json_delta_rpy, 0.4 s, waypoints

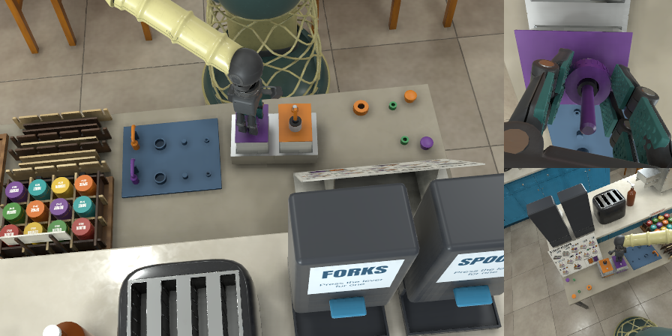R 708 -51 951, 1 0 -100, 95 -33 0, 41. Camera 1534 -13 2289, -46 -3 -89, 5 100 -5

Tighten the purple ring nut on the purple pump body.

{"arm": {"position": {"x": -0.6, "y": 0.3, "z": -0.5}, "rotation": {"roll": 0.5, "pitch": 0.3, "yaw": -48.5}, "grip": 0.29}}
